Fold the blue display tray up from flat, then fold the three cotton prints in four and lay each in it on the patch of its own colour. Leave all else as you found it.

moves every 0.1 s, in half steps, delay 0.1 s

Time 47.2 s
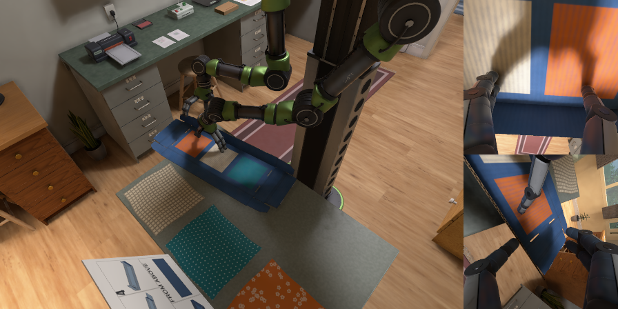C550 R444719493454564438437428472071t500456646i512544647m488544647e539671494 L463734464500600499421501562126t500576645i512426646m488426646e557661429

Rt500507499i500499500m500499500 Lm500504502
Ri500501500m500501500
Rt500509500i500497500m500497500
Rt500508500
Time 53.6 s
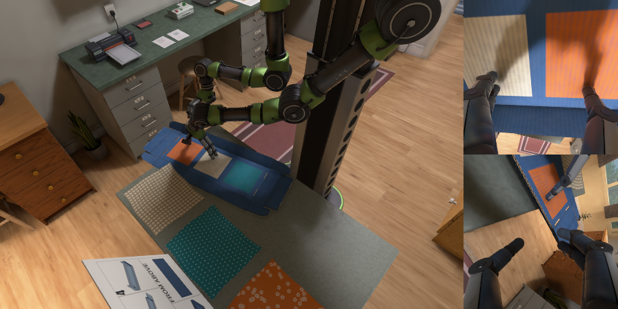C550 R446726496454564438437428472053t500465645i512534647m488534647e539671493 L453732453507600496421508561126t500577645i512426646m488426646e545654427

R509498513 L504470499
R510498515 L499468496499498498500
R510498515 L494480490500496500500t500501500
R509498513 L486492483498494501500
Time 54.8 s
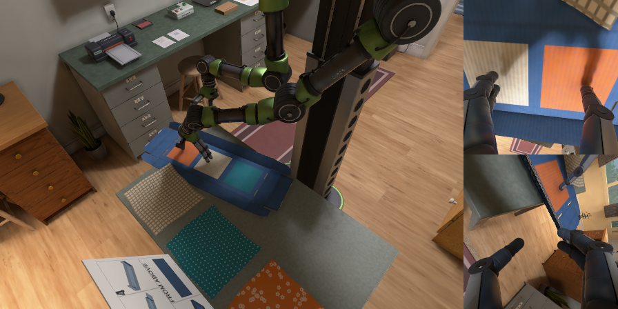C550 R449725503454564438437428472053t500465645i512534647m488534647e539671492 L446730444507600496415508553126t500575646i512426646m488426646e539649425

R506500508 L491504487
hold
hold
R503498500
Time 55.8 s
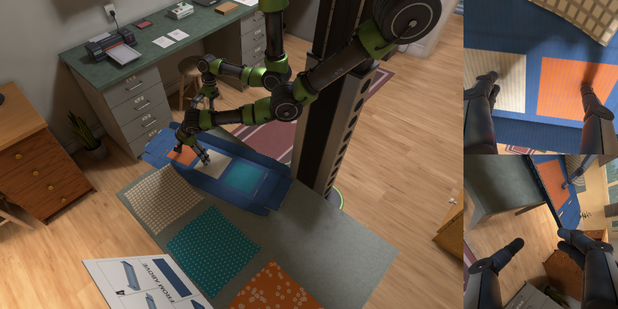C550 R449726504454564438437428472053t500465645i512534647m488534647e539671492 L444731443507600496414508551126t500575646i512426646m488426646e537648425

L504506502
L504506502t500500499
L504508502
Lt500501499
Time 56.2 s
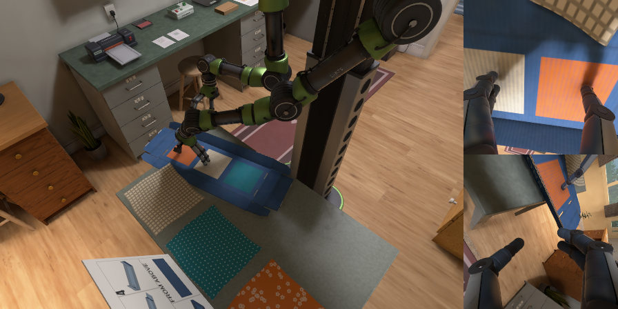C550 R449725504454564438437428472053t500465645i512534647m488534647e539671492 L444732443506600496414507551126t500575645i512426646m488426646e537647425

L503506500
L504498499
hold
Lt500501500
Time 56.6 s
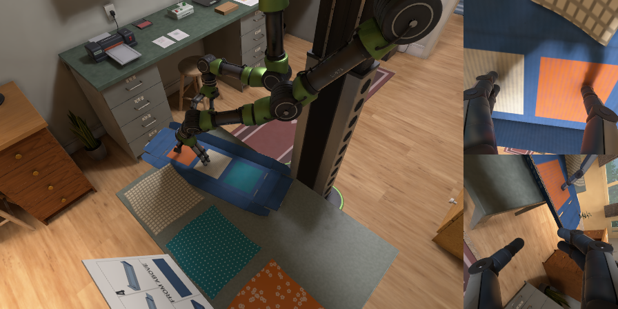C550 R449726504454564438437428472053t500465645i512534647m488534647e538671492 L444732443506600497414507551126t500575645i512426646m488426646e537648425

hold
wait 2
L504502499500500500500
L504508499501500504500
L504512499502500506500t500499501
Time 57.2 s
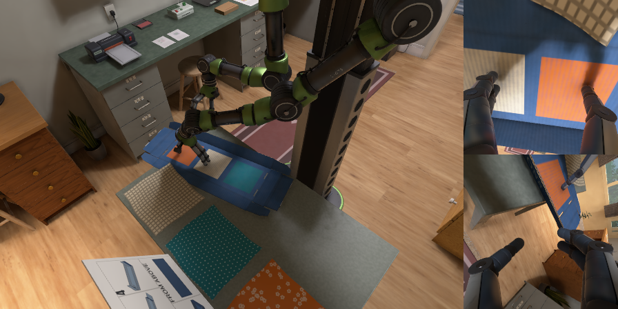C550 R449725504454564438437428472053t500465645i512534647m488534647e538671492 L444732443505600497414506551126t500576645i512426646m488426646e538648424

L504512499504502507500
L504512499502500506500
L506510498503500503500
L504510499
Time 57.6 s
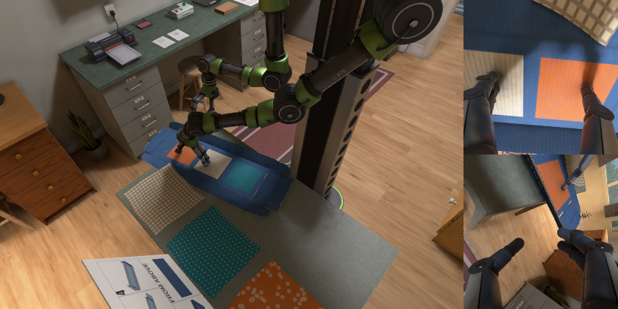C550 R449725504454564438437428472053t500465645i512534647m488534647e538671492 L444733443500600499414501551126t500575646i512426646m488426646e540650424

hold
L506510500
L507510502499502498500
L510510505
L513510510499504498500t500500499i500501501
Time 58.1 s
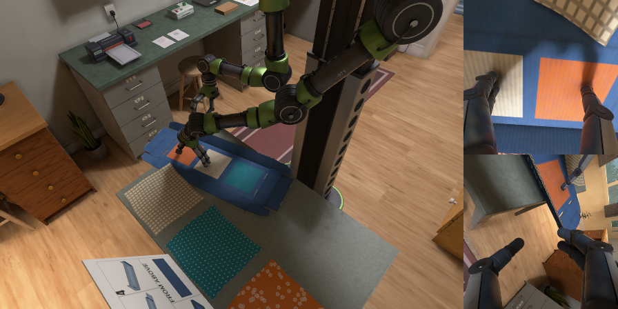C550 R449725504454564438437428472053t500465645i512534647m488534647e538671492 L444733443500600500414500551126t500575646i512425646m488426646e541651423

L516510515499506496500m500501501
L521510522499508496500
L525510526500508497500
L528512526499508498500
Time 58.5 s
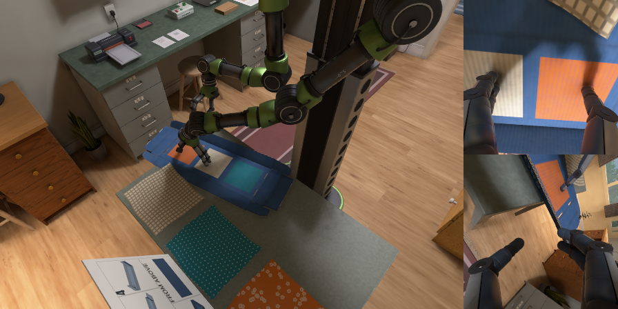C550 R449726504454564438437428472053t500465645i512534647m488534647e538671492 L446733446500600499416501554126t500576645i512426647m488426647e542652424

L529512528499510498500
L530512529500510497500t500499501
L530512529502510499500
L530512529502510499500
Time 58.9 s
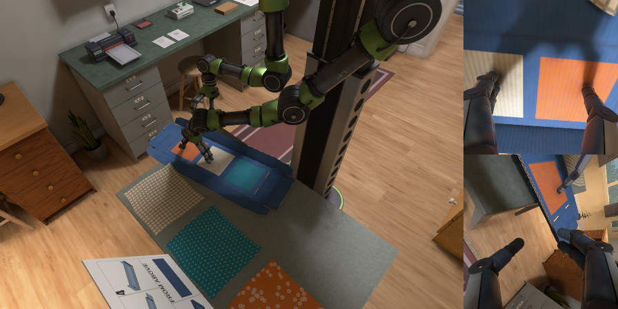C550 R449725504454564438437428472053t500465645i512534647m488534647e538671492 L448733449500600499418501557126t500576645i512426647m488426647e544653426

L530512529502510499500i500501500
L530514529500510497500t500498501
L528514526500510497500
L525512523
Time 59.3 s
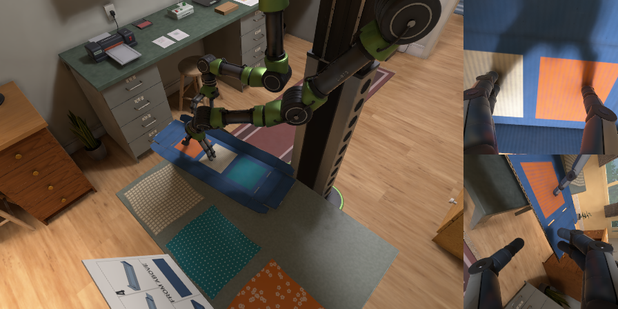C550 R449725504454564438437428472053t500465645i512534647m488534647e538671492 L451733454500600499421501561126t500576645i512426646m488426647e547655427

L523514517500508497500
L520514514
hold
Lt500497501i500502501
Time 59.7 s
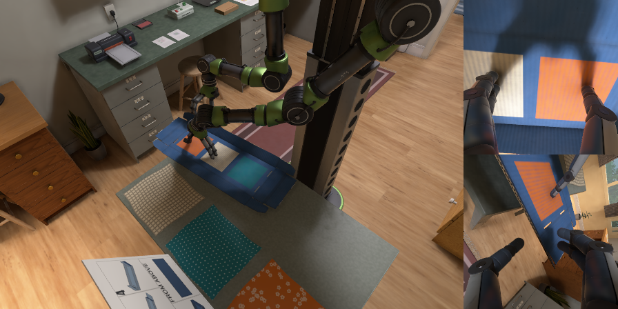C550 R449726504454564438437428472053t500465645i512534647m488534647e538671492 L453733456500600499422501563126t500576645i512426646m488426647e548656427

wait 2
Lt500497502
L513518502
L513524502
L513530502
